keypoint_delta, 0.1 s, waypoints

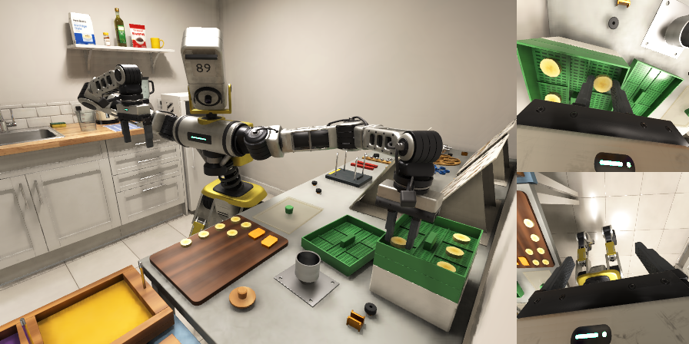R -400 224 896, 0 100 0, -83 0 55, 110. L 309 345 513, 0 100 0, -71 0 70, 31. Base. Camera 486, 0 35 94, 100 0 0

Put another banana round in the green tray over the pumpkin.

R500500500 L499510500504500496496500505 B500500500
